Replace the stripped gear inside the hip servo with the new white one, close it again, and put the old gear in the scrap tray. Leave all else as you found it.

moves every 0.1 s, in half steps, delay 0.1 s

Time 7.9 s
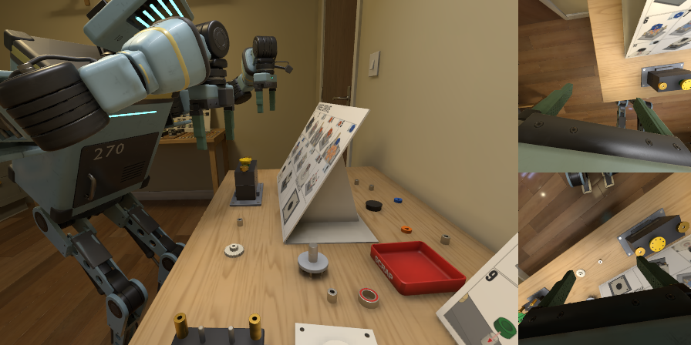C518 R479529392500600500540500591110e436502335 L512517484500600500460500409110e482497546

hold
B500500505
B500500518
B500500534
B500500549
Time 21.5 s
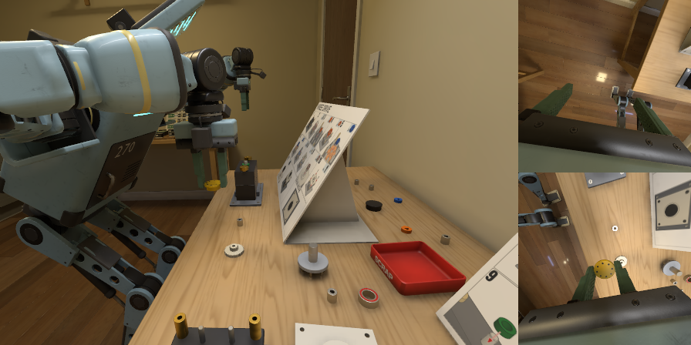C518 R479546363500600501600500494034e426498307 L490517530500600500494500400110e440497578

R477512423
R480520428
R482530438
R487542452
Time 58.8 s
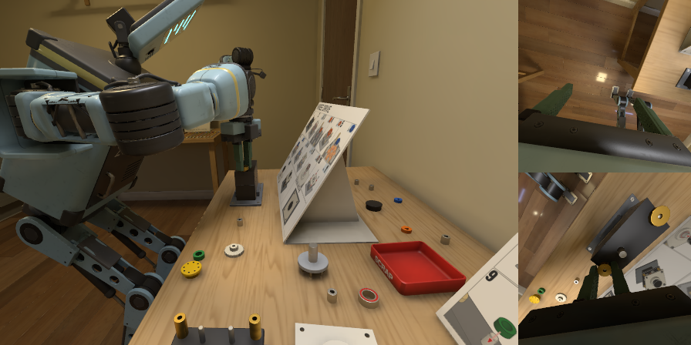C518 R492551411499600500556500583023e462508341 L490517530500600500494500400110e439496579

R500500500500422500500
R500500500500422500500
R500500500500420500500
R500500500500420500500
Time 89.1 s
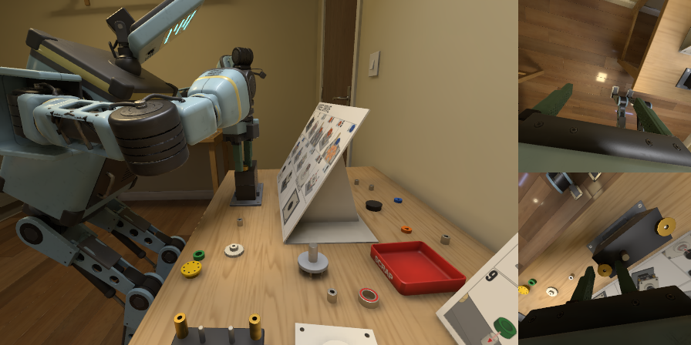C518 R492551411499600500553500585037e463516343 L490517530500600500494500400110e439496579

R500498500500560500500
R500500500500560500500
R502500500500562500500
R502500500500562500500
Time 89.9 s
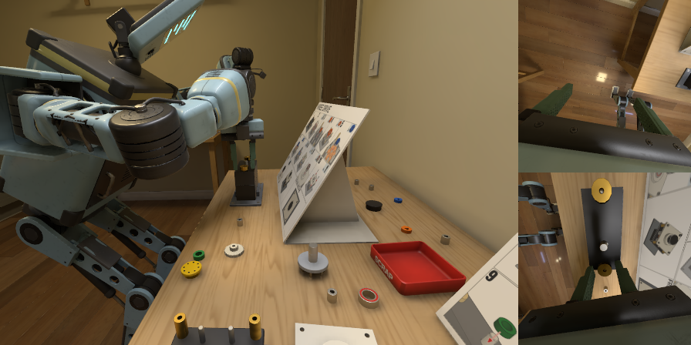C518 R492550411500600501600500508037e462517343 L490517530500600500494500400110e439496579

R500500500500562500500
R500500500500562500500
R500500500500562500500
R500500500500560500500
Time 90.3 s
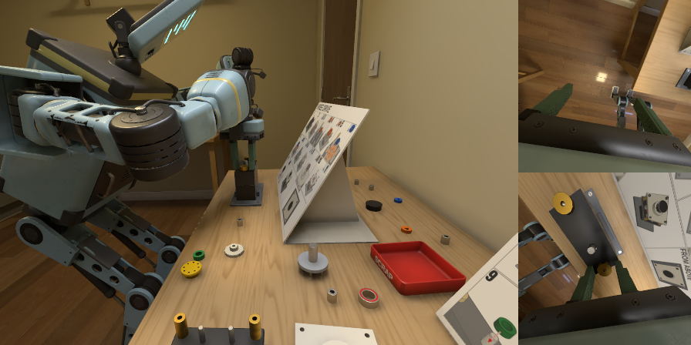C518 R492550411500600501592500462037e462518343 L490517530500600500494500400110e439496579

R500500500500560500500
R500500500500562500500
R500500500500554500500
R500500500500530500500
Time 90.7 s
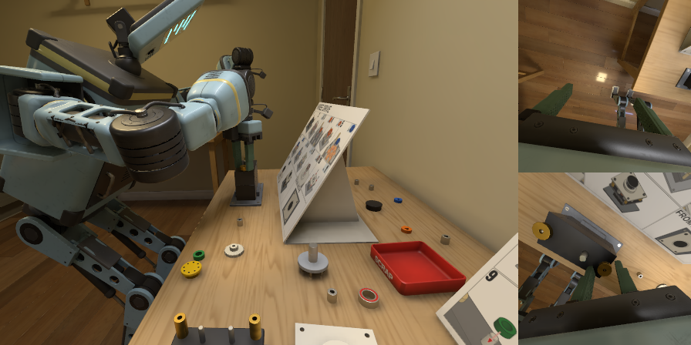C518 R492550411500600501566501425037e462518343 L490517530500600500494500400110e439496579

hold
hold
R502500502
hold
R500500500
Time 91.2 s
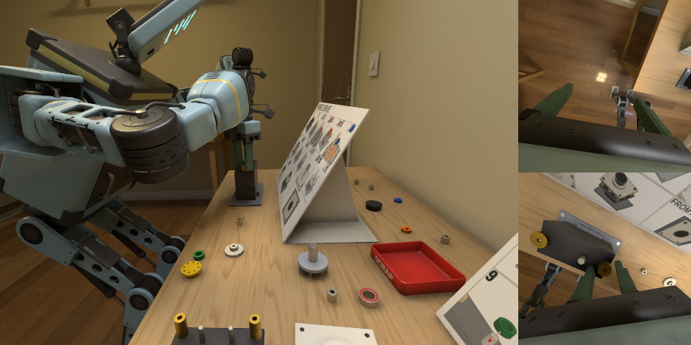C518 R492550411500600501560501420037e462519343 L490517530500600500494500400110e439496579

hold
hold
R500500500500500500494
hold
R500500500500500500494
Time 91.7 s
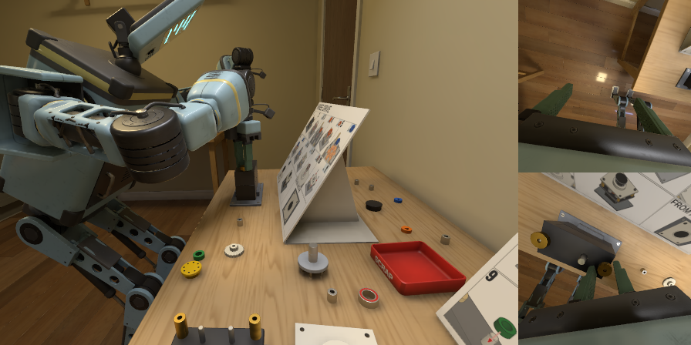C518 R492550411500600501560501420031e462519343 L490517530500600500494500400110e439496579

hold
R500500500500500500494
hold
hold
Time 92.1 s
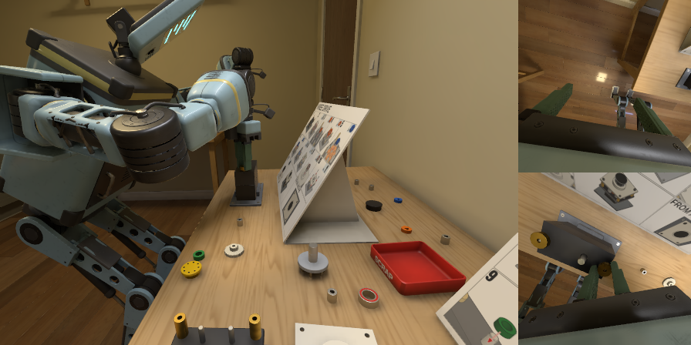C518 R492550411500600501560501420023e462519343 L490517530500600500494500400110e439496579

hold
R500500500500500500494
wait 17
R500500500500490500500
R500500500500462500500
R500500500500436500500
R500500500500424500500
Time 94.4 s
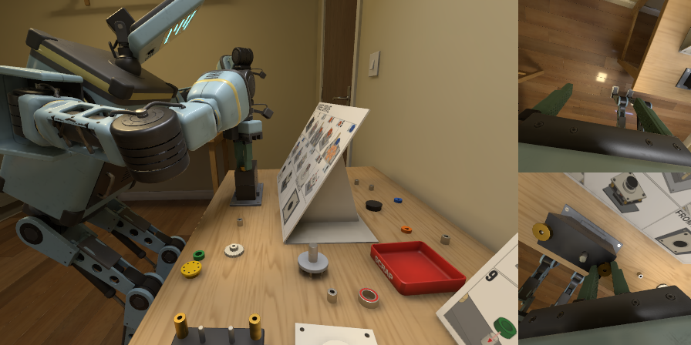C518 R492550411500600501574501433023e462518343 L490517530500600500494500400110e439496579

R500500500500424500500
R500500500500424500500
R500500500500432500500
R500500500500462500500
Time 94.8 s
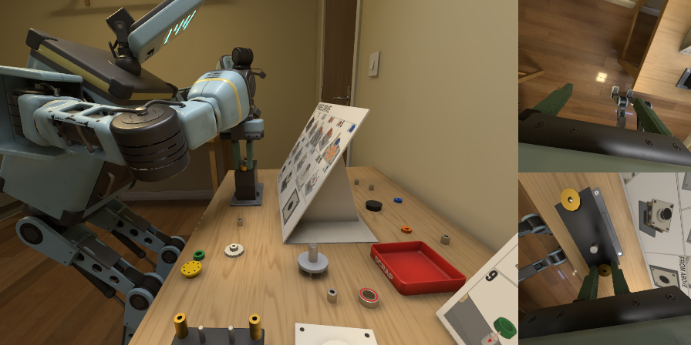C518 R492550411500600501599501484023e463518343 L489517530500600500494500400110e439496579

R500500500500488500500
hold
hold
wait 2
R500498500e500490498
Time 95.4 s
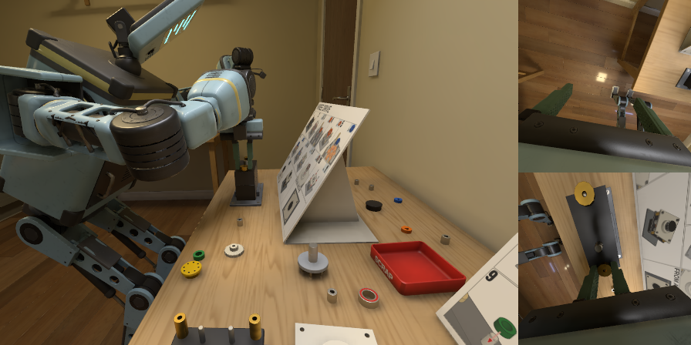C518 R492550411499600501600501494023e463518343 L490517530500600500494500400110e439496579

Re499484496
R500500500e500502500
hold
hold
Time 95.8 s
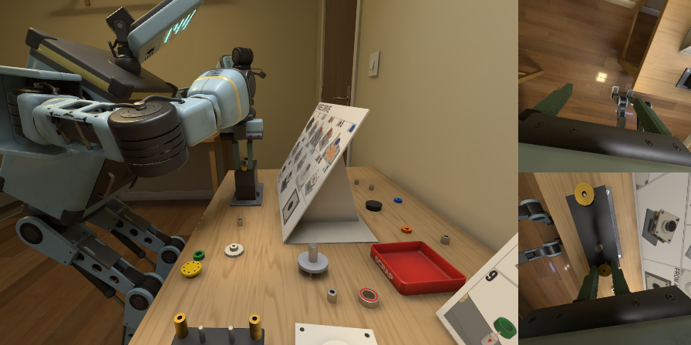C518 R492550411499600501600501494023e462517343 L490517530500600500494500400110e439496579

hold
hold
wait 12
R500500500500500500514
hold
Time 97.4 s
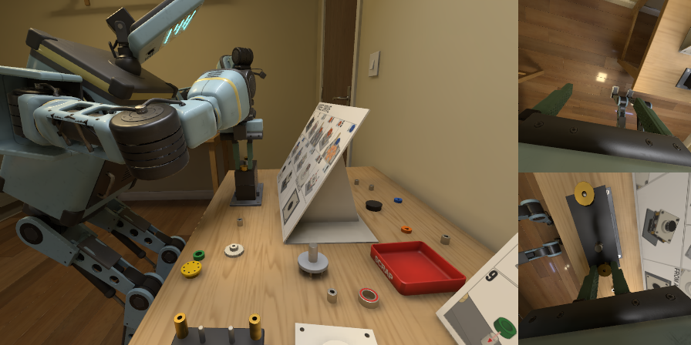C518 R492550411499600501600501494023e463517343 L490517530500600500494500400110e439496579

hold
hold
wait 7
R500500500500500500494
hold
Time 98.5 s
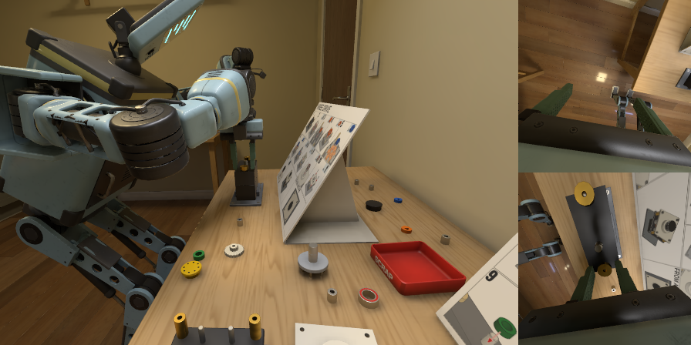C518 R492550411499600501600501494037e463517343 L490517530500600500494500400110e439496579

R500500500500500500494
hold
R500500500500500500494
hold
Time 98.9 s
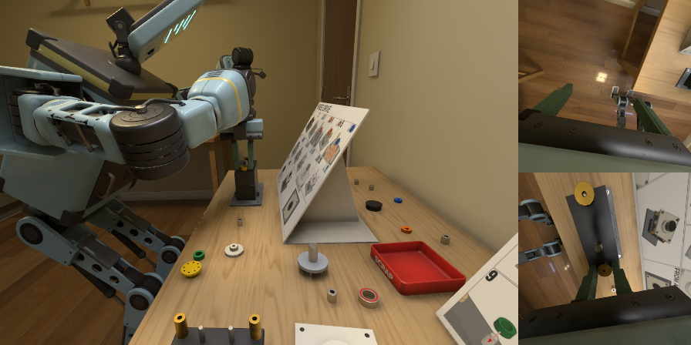C518 R492550411499600501600501494024e463517343 L490517530500600500494500400110e439496579

R500500500500500500494
hold
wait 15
R500500500500494500500
R500500500500482500500
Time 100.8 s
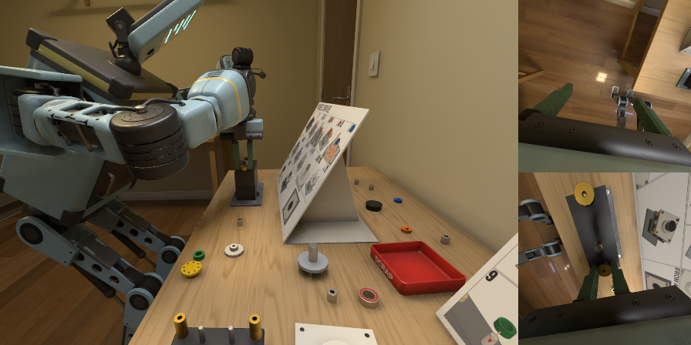C518 R492550411499600501600501494023e463517343 L490517530500600500494500400110e439496579

R500500500500472500500
R500500500500470500500
R500500500500470500500
R500500500500468500500
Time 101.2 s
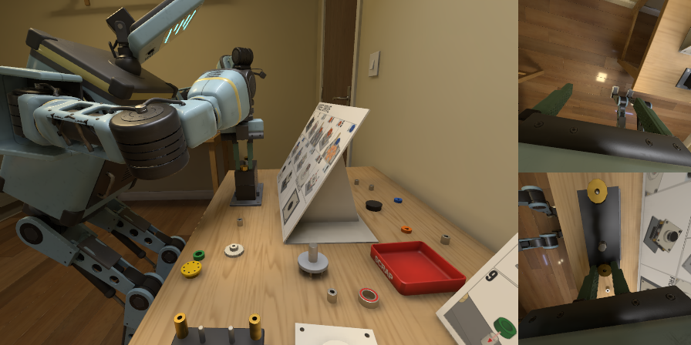C518 R492550411499600501599501512023e463517343 L490517530500600500494500400110e439496579

R500500500500468500500
R500500500500470500500
R500500500500470500500
R500500500502470500500
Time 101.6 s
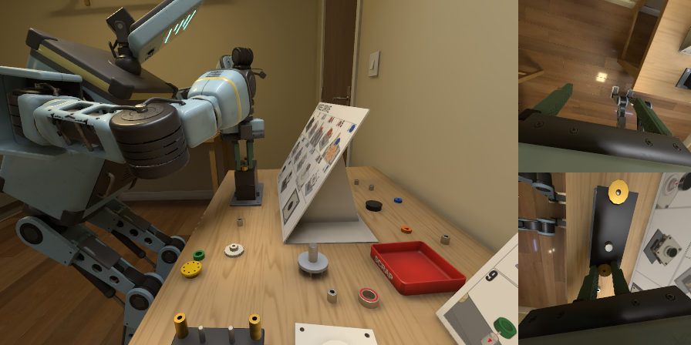C518 R492550411499600501594501535023e463517343 L490517530500600500494500400110e439496579

R500500500502470500500
R500500500500470498500
R500500500500468498500
R500500500500468500500
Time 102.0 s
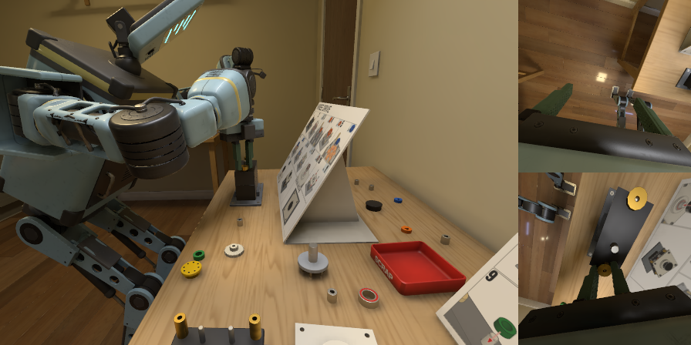C518 R492550411499600501583500555023e463517343 L490517530500600500494500400110e439496579

R500500500500470500500
R500500500502470500500
R500500500502470500500
R500500500500470500500
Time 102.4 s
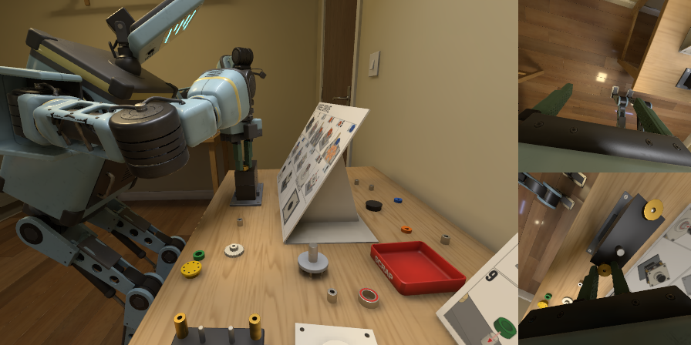C518 R492550411499600501568500573023e463517343 L490517530500600500494500400110e439496579

R500500500500476500500
R500500500500488500500
hold
hold
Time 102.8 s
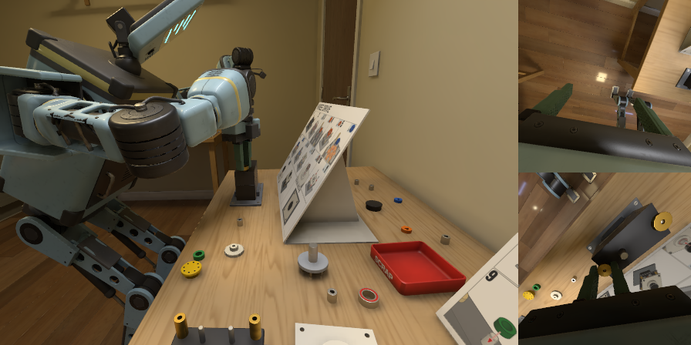C518 R492550411499600501555500584023e463516343 L490517530500600500494500400110e439496579

R500500500500486498500
R500500500500458498500
R500500500502436500500
R500500500502430500500
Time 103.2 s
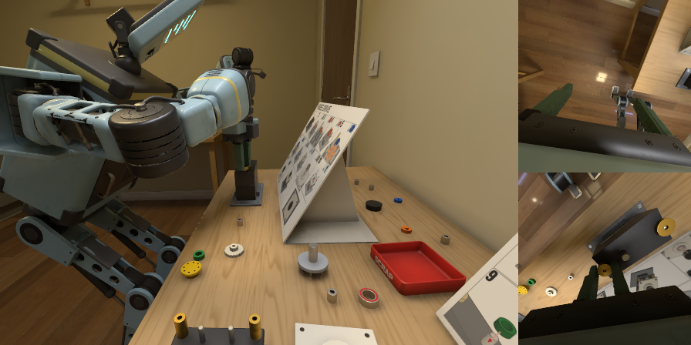C518 R492550411500600501536500593023e462516343 L490517530500600500494500400110e439496579

R500500500502428500500
R502500500500428498500
R502500500502428498500
R502500500502428500500
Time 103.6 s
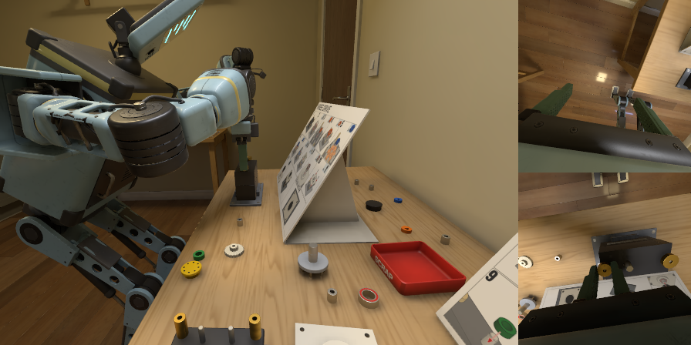C518 R492550411499600501490499599023e462516343 L489517530500600500494500400110e439496579

R500500500500428500500
R500500500500442500500
R500500500500470500500
hold
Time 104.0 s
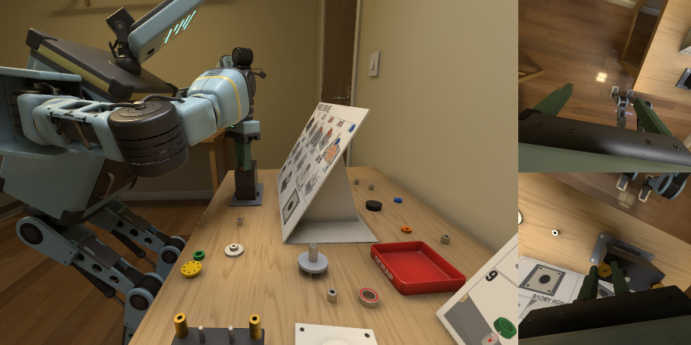C518 R492550411499600501443499582023e462516342 L490517530500600500494500400110e439496579

hold
hold
hold
R500498500e500490498
Re500486498
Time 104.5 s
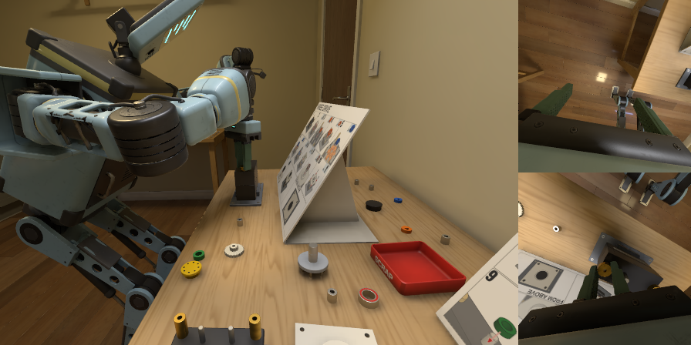C518 R492550411499600501440499580023e462516342 L490517530500600500494500400110e439496579

R500500500e500502500
hold
hold
hold
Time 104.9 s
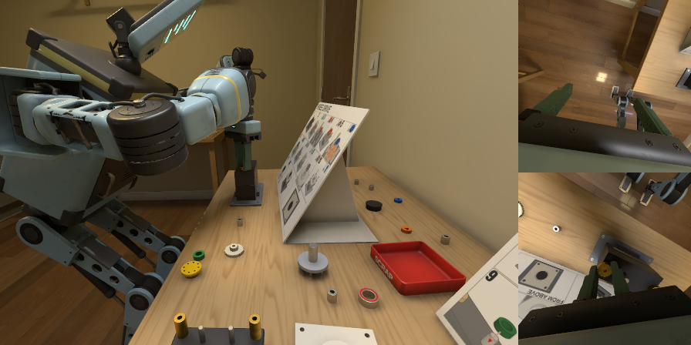C518 R492550411499600501440499580023e462515342 L490517530500600500494500400110e439496579

hold
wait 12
R500500500500500500514
hold
hold
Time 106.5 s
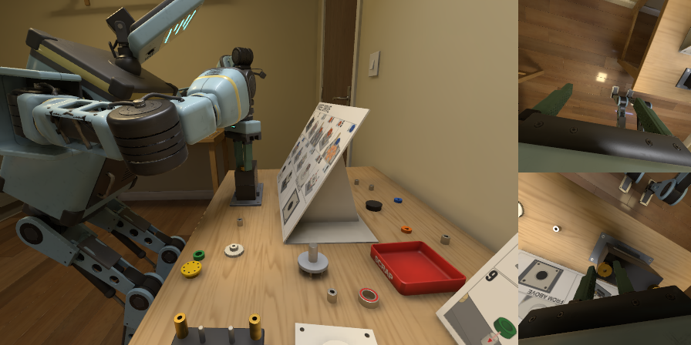C518 R492550411499600501440499580037e462515342 L490517530500600500494500400110e439496579

hold
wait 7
R500500500500512500500
R500500500500536500500
R500500500500554500500
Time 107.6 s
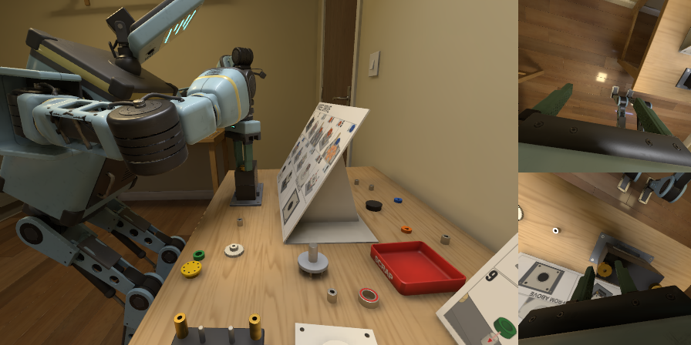C518 R492550411499600501446499584037e462515342 L490517530500600500494500400110e439496579

R500500500500560500500
R500500500500562500500
R500500500500562502500
R502500500500562502500
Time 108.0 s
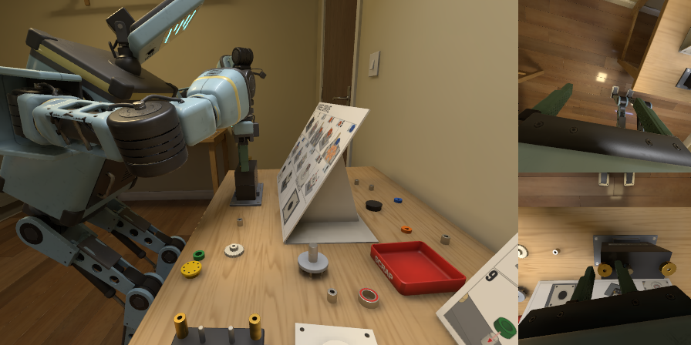C518 R492550411499600501489499599037e462516342 L490517530500600500494500400110e439496579

R502500502498562500500
R500500502498560500500
R500500500500560500500
R500500498500562500500
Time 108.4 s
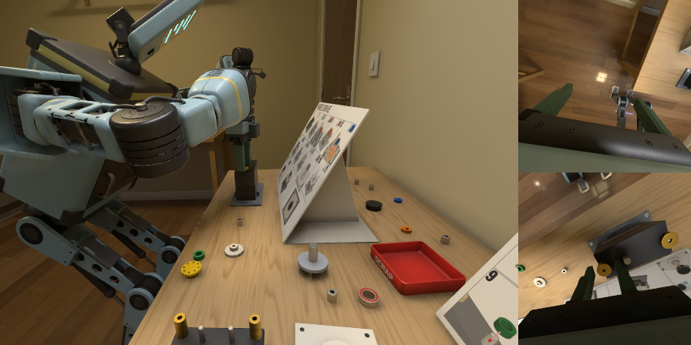C518 R492550411499600501534499594037e463516343 L490517530500600500494500400110e439496579

R500500498500562500500
R500500500500560502500
R500500500500562502500
R498500500500562500500
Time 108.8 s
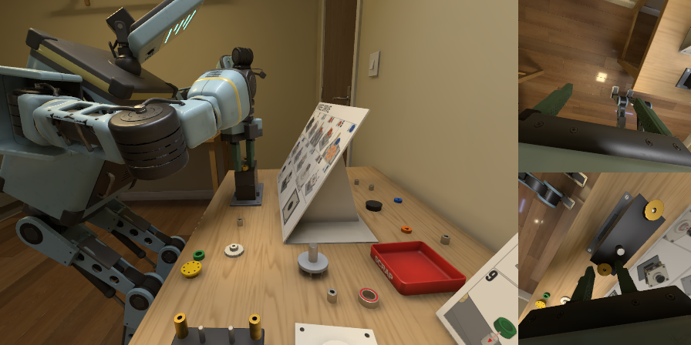C518 R492550411499600501577500564037e462517343 L490517530500600500494500400110e439496579

R498500500500560500500
R500500502500560500500
R502500502500562500500
R500500500500562502500
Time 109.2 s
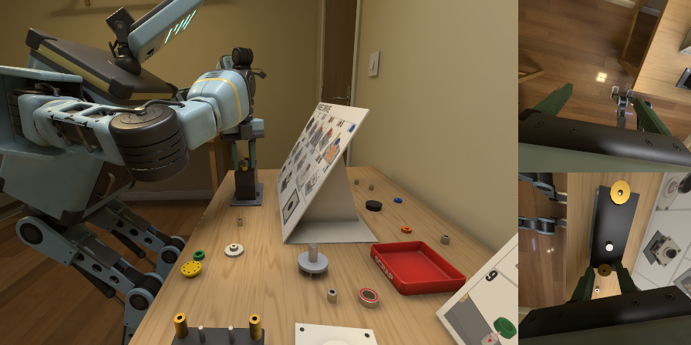C518 R492550411500600502596500529037e462518343 L490517530500600500494500400110e439496579

R500500500498562502500
R500500500498562500500
R500500500500560500500
R500500498500560500500
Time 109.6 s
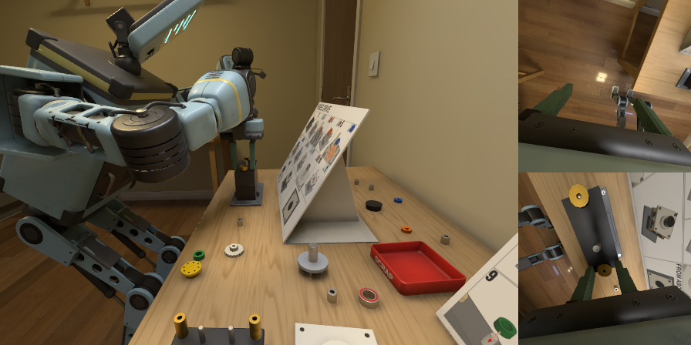C518 R492550411499600501598501482037e463518343 L490517530500600500494500400110e439496579

R500500500500562500500
R500500500500562500500
R500500500500560500500
R502500500498560502500
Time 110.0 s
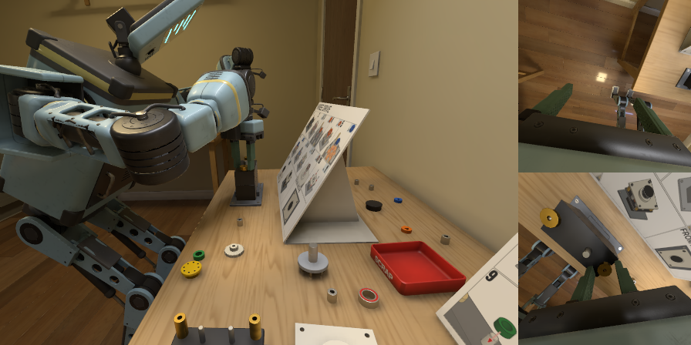C518 R492550411500600502580501440037e462519343 L490517530500600500494500400110e439496579

R500500500498550502500
R500500500500526500500
hold
hold
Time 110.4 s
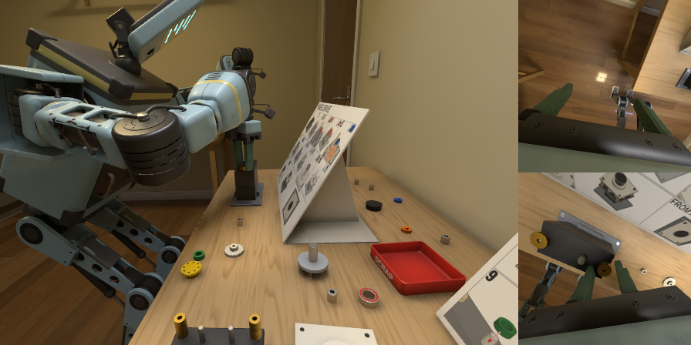C518 R493550411500600501560501420037e462520343 L490517530500600500494500400110e439496579

R498500500
hold
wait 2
R500500500500500500494
hold
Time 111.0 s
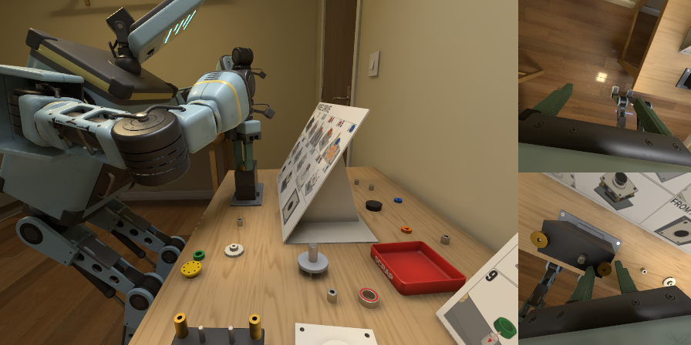C518 R492550411500600501560501420037e462520343 L490517530500600500494500400110e439496579

R500500500500500500494
R500500500500500500494
hold
R500500500500500500494
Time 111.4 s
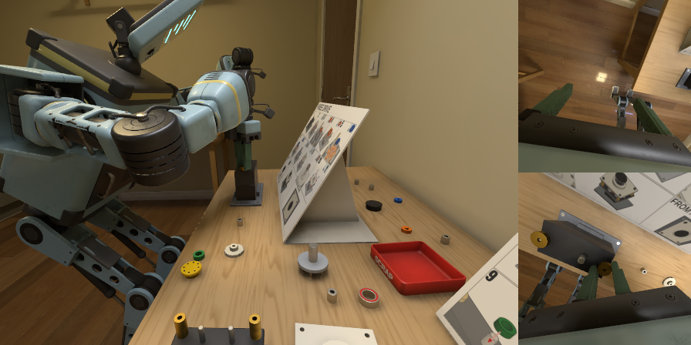C518 R492550411500600501560501420025e462520343 L490517530500600500494500400110e439496579

hold
hold
hold
R500500500500500500494
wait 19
R500500500500486500500
R500500500500454500500
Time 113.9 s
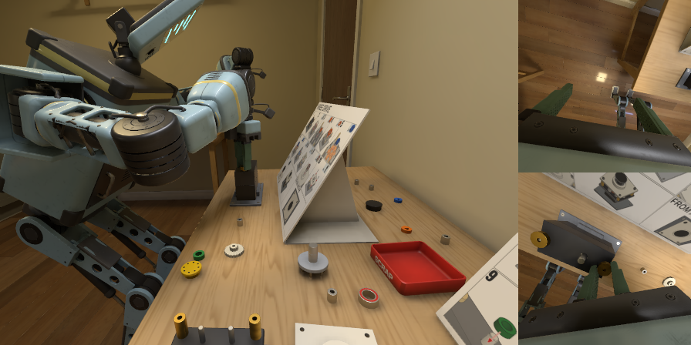C518 R492550411500600501561501421023e462520343 L490517530500600500494500400110e439496579

R500500500500430500500
R500500500500422500500
R500500500502420498500
R500500500502420498500
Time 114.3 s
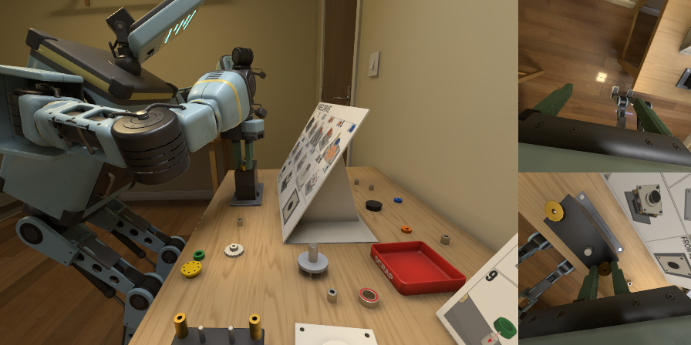C518 R492550411499600501592501461023e462519343 L490517530500600500494500400110e439496579

R500500500500420500500
R500500500500420500500
R500500500500420500500
R500500500500422498500
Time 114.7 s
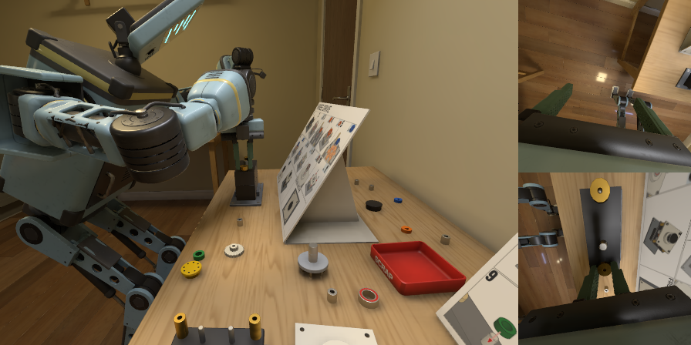C518 R492550411499600501598501520023e462518343 L490517530500600500494500400110e439496579

R500500500502422498500
R500500500502420500500
R500500500500420500500
R500500500500420500500
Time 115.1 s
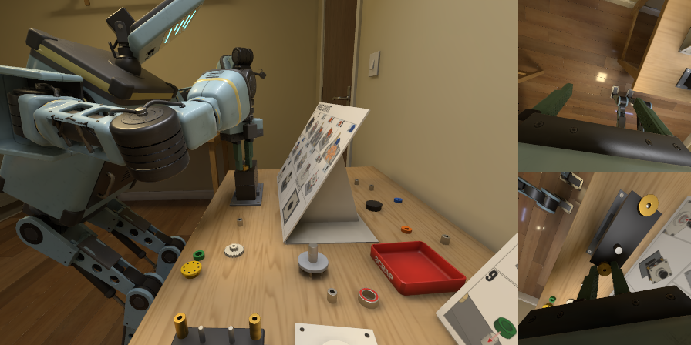C518 R492550411499600501570500571023e462518343 L490517530500600500494500400110e439496579

R500500500502422500500
R500500500502422498500
R500500500502420498500
R500500500500420500500
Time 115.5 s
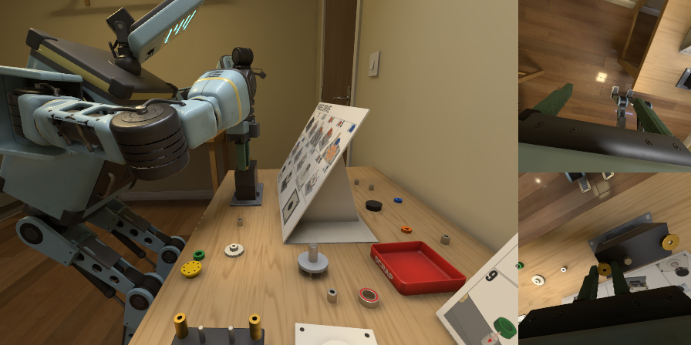C518 R492550411499600501518499598023e463517343 L490517530500600500494500400110e439496579

R500500500500420500500
R500500500502420500500
R500500500502422500500
R500500500500436500500
